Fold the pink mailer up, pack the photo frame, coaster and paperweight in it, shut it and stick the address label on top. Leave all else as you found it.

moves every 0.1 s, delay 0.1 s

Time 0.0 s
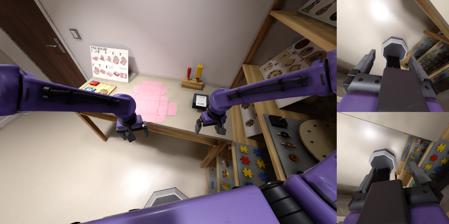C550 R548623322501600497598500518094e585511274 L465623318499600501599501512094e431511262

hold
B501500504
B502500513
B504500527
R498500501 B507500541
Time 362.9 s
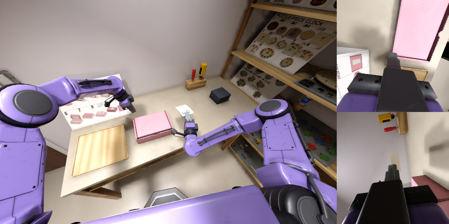C550 R524630357497504600503600496000e589577312 L449636363523597509526502403000e422544289

R453503485499501500500
R453504487499502500500
R454505488499502500500
R456505489
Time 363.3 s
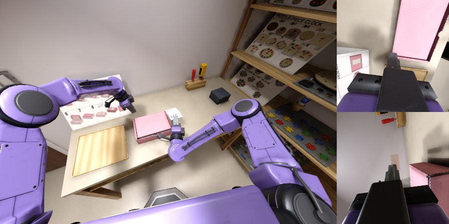C550 R507632352499504600503600496000e571582316 L449637363523597509526502403000e422545289

R459506490499501500500e459513501
R462505492500501500500
R466506493499501500500
R468505493499501500500
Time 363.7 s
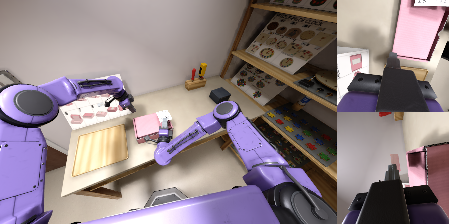C550 R492634349501505600503600495000e556586317 L449636363523597509526502403000e422544289

R471506493
R474504494500501500500e476511495
R483502496
hold
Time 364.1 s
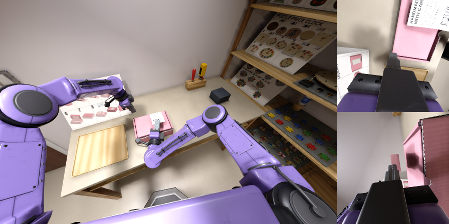C550 R483635347502505600503600495000e548589315 L449635363523597509526502403000e423544289

hold
hold
hold
R499502501 L503501500500500501500
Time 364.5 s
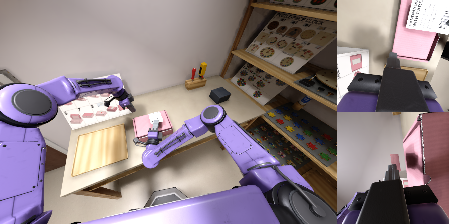C550 R482635347502505600503600495000e547589315 L449635363523597509526502403000e422544289

R498505501 L507501500
R498506501500499500500 L511501500499500502500
R498506501 L514499500499500503500
R498507501 L516499500499500504500
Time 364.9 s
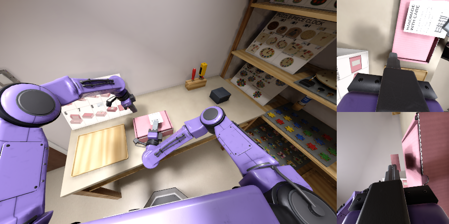C550 R482637347502505600503600495000e547590314 L452636363521597508526502403000e426544290

R498508501 L516499500499500504500
R498509501500499500500 L517501500499500504500
R499509501 L517501499499500504500
R499509500 L519502499499501504500
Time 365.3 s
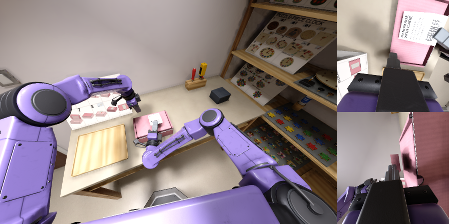C550 R481640348501505600503600495000e547593314 L459636363516599507526502403000e432544291

R500509500500499500500 L520501499498500504500
R500508499 L521502499498500504500
R500508499 L521503500498499505500
R499507499 L521506500499499505500
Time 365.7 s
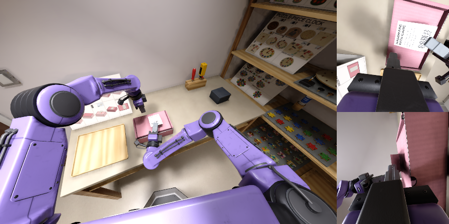C550 R481643347500505600503600495000e546595313 L466637363510599504526501403000e439545292

R499506499 L521508500499499504500
R500505499499500500500 L520510499499499504500
R501505498 L518510499499500504500
R501504498 L517510500499500504500
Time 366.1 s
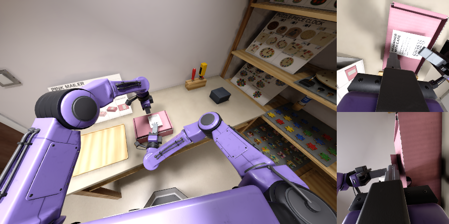C550 R481645347500506600504600494000e546596312 L474640363505600503527502404000e446549293

R501503498 L515511500499500503500
R500502499500500499500 L514510500499499502500e508514504
R500502499 L511509500499499502500
L507505501
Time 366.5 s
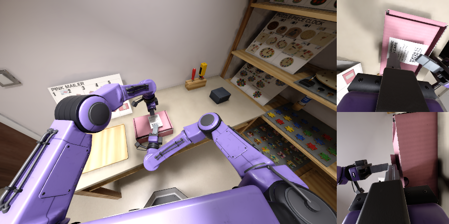C550 R481647347500506600504600494000e546597312 L479644363501600501527501404000e450555294

hold
hold
hold
R500500500 L500502500
R500501500 L500504500e495504502
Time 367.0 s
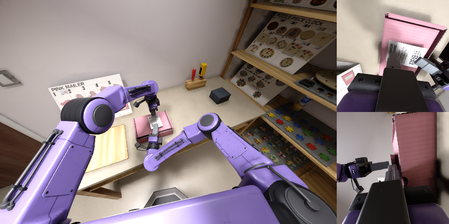C550 R481647347500506600504600494000e546597312 L480645363501600501527501404000e451556294

R500502500499500500500 L500507500
R500502500 L501508500
L501509500
R501501500499500500500 L501509500
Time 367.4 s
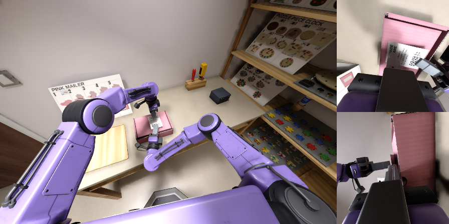C550 R481648347500507600504600493000e546598312 L480648363501600501527501404000e450558295

L500508501
R500501500 L500507501
hold
L500502500
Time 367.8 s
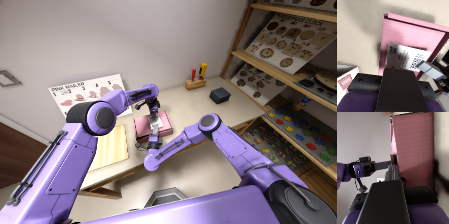C550 R481648347500508600504600492000e546598312 L480651363501600501527501404000e450561295

hold
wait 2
L500501500
L500502500
L500503500
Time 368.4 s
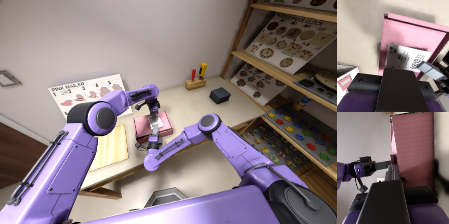C550 R481648347500508600504600492000e546598312 L480651363501600501527501404000e450561295

hold
L500502500
L500502500
L500503500
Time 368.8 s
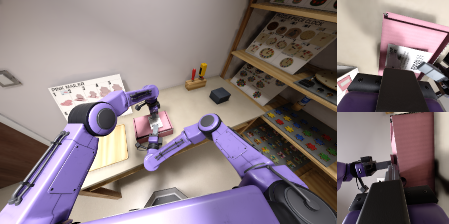C550 R481648347500508600504600492000e546598312 L480652363501600501527501404000e450562296

hold
L500503500
L500503500
L500504500
L500505500
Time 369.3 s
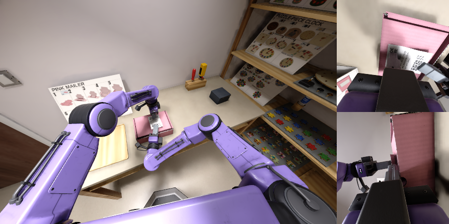C550 R481648347500508600504600492000e546598312 L480653364501600502527501404000e450562296

R500500500 L500500500
hold
hold
hold
hold
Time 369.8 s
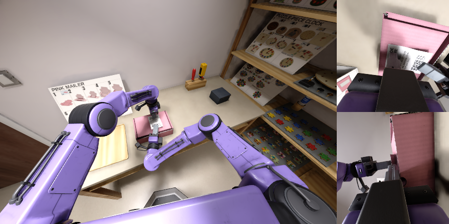C550 R481648347500508600504600492000e546598312 L480652363501600501527501404000e450562296

hold
L500501500
L500502500
hold
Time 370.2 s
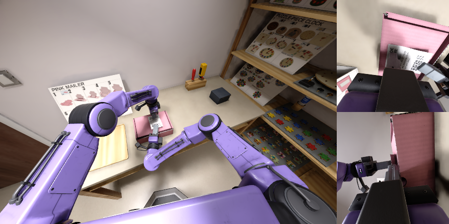C550 R481648347500508600504600492000e546598312 L480652363501600501527501404000e450562296

R500500500500500500514 L500503500
R500499500500500500507
R500498500500500500510
R500498500
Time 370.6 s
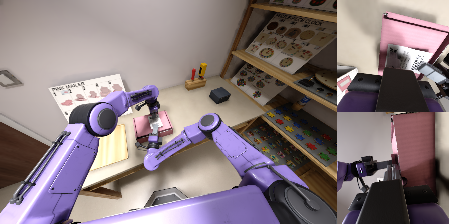C550 R481647347500508600504600492009e546598312 L480653364501600502527501404000e450562296

R500498500
R500498500
R500498499
R501500493
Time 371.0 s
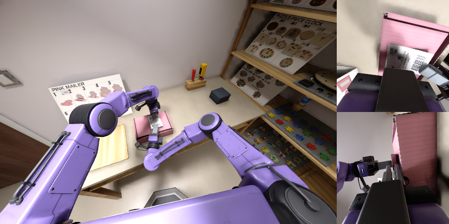C550 R481647347500508600504600492010e546597313 L480653364501600501527501404000e450562296

R503500485
R507500480
R511499479500500500504
R516497478
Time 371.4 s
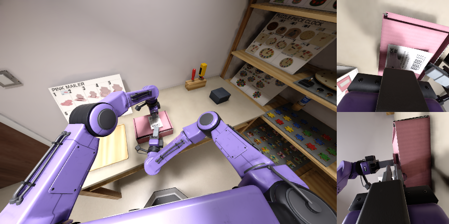C550 R483646340500508600504600492013e544594313 L480653364501600501527501404000e450562296

R521494478500500500511
R525492481499499499500
R528492484497498499510
R532489491496496498500e524479509
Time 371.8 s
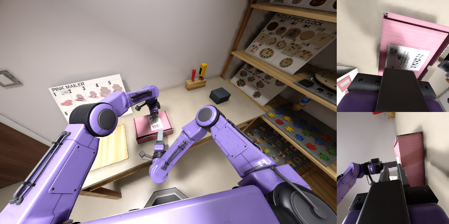C550 R492644332497509600505599491034e543585315 L480653364501600502527501404000e450562296

R536487496496496498512
R540486502496495498500
R541486506496495498511
R540487508496495498500
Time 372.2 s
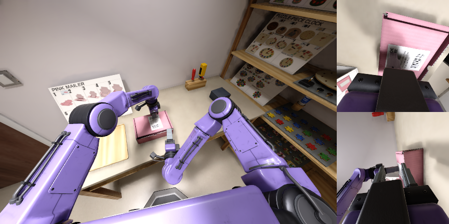C550 R506639332491515598508599486057e560579318 L480652364501600501527501404000e450562296

R537486509496495498512
R535487509495496498500e563484489
R533487510495496498510
R532489511496496497500
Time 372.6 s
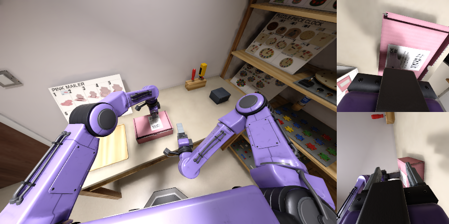C550 R519634335486521597512597480079e583573314 L480653364501600501527501404000e450563296

R530490512496496497509
R527491513496497498500
R524491513496497498506e545485470
R521493512496497498500
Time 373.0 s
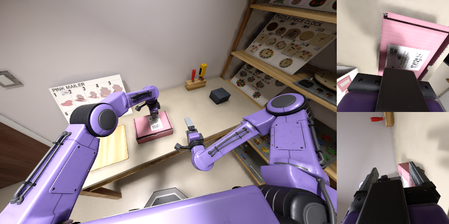C550 R529631339482527595516596476094e601566305 L480653364501600502527501404000e450563296

R518494511
R511496508498499499500
hold
hold
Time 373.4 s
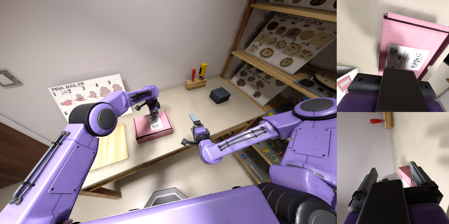C550 R534628342481530593518595474094e610563298 L480652364500600502527501404000e450562296

hold
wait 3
R500501502
hold
hold
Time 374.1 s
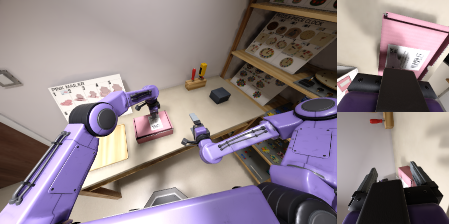C550 R534628342481530594518595474094e610563298 L480652364501600501527501404000e450562296

hold
L500500501
L500497500500501501500
L500495498
L501494494
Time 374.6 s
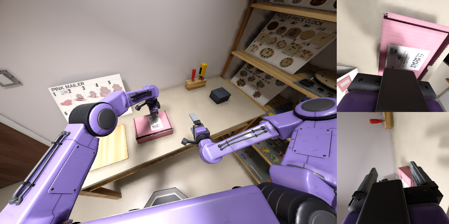C550 R534628342481530593518595473094e610563297 L480652363500600501527501404000e451561295

L502495489e493484498
L503498486
L503502488
L502506492
